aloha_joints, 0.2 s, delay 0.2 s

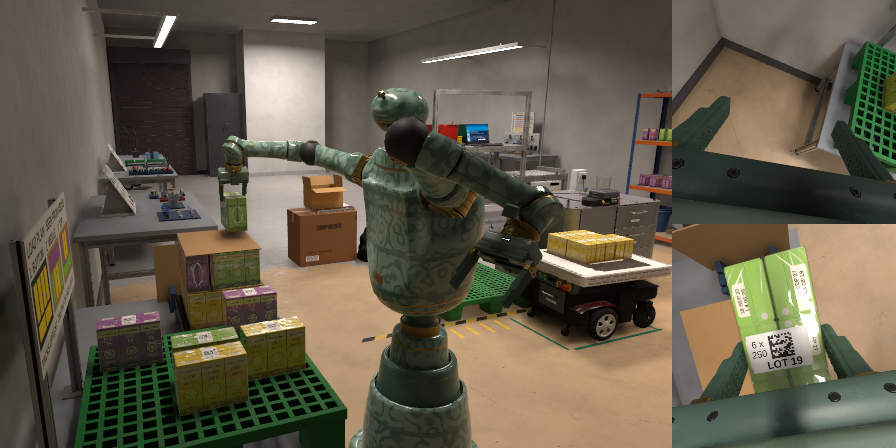R joints 130 73 -121 68 -137 110 46, 459 -669 513, 1 -35 -94, -100 -1 0, 75. L joints 130 26 87 135 55 131 -17, 221 558 515, 74 16 -66, 21 -98 0, 110. Torso joints 320. Base. Camera 794 1276 838, -36 -91 -22, -93 37 0
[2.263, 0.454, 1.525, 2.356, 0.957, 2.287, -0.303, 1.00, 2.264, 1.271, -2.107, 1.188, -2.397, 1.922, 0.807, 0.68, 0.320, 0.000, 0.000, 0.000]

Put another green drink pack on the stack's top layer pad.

[2.260, 0.463, 1.531, 2.351, 0.961, 2.286, -0.305, 1.00, 2.217, 1.293, -2.095, 1.230, -2.391, 1.873, 0.869, 0.57, 0.321, 0.000, 0.000, 0.000]
